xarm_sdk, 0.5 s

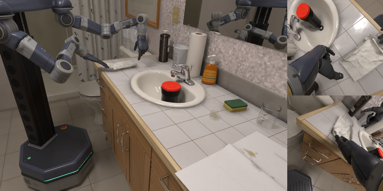R 244 226 808, 0 -1 -100, 66 75 -1, 29, tips 56 104 74, 27 145 95, 4 150 105, -18 145 98, -40 123 85. L 493 413 904, -40 33 -85, -58 64 51, 52, tips 15 -1 125, 15 -92 126, 6 -44 74, -10 -40 66, -22 -39 60. Camera 967 -859 1324, -27 83 -49, 94 33 3
right.set_servo_cartesian([243.6, 225.7, 807.7, -179.5, 0.2, 138.3])
right.set_gripper_position(259)
right.move_thumb(55.5, 103.6, 74.4)
right.move_index(26.8, 145.2, 95.1)
right.move_middle(4.4, 150.5, 105.4)
right.move_ring(-17.8, 144.9, 97.6)
right.move_little(-40.0, 122.9, 85.1)
left.set_servo_cartesian([493.3, 413.2, 904.5, 149.0, -4.0, -135.5])
left.set_gripper_position(460)
left.move_thumb(14.9, -0.8, 124.7)
left.move_index(14.8, -91.7, 125.7)
left.move_middle(6.3, -43.8, 74.3)
left.move_ring(-10.2, -39.8, 66.5)
left.move_little(-21.8, -38.8, 60.0)

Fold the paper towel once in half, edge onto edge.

right.set_servo_cartesian([289.9, 301.3, 826.3, -187.7, 2.9, 149.0])
right.set_gripper_position(267)
right.move_index(26.8, 145.5, 95.1)
right.move_middle(4.4, 152.5, 102.4)
right.move_ring(-17.7, 145.1, 97.4)
right.move_little(-39.9, 122.6, 85.4)
left.set_servo_cartesian([496.4, 411.8, 889.4, 146.9, -3.8, -135.3])
left.set_gripper_position(207)
left.move_thumb(14.9, -20.6, 124.8)
left.move_index(14.7, -71.2, 125.7)
left.move_middle(5.7, -43.9, 74.1)
left.move_ring(-10.3, -39.6, 66.8)
left.move_little(-21.8, -38.9, 60.0)
